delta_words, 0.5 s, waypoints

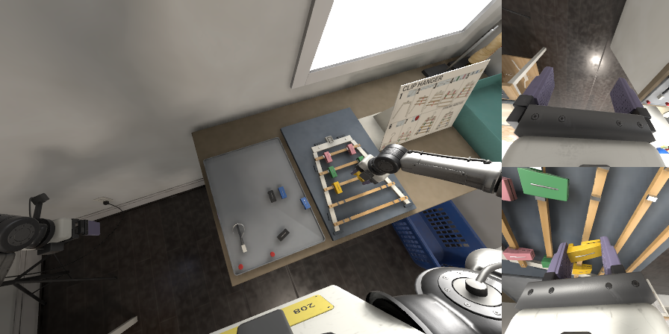R 454 723 244, -1 100 0, 66 1 -75, 47. L -518 588 13, 0 100 0, 95 0 31, 94. Base. Head -18 69. Camera 799, 0 93 36, 100 0 0

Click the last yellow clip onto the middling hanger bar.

R right 78 down 15 away 15 cw 22 close 9 L right 0 B500500500
